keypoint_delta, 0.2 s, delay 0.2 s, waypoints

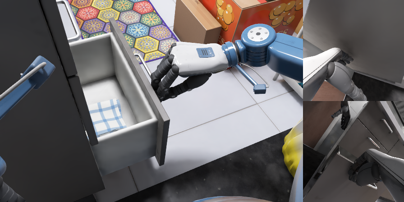R 38 579 455, -56 82 -8, -81 -57 -12, 0, tips 21 58 177, 34 73 178, 9 71 177, -14 59 86, -31 57 78. L -243 382 126, 0 100 0, 93 0 -37, 136, tips 21 16 175, 30 -149 177, 6 -149 178, -18 -150 173, -40 -147 146. Camera 911, 1 80 60, 100 -2 0

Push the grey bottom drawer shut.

R415500461498500500498499500t500503499i499498500m500502500r500500500l501500500 L500500500
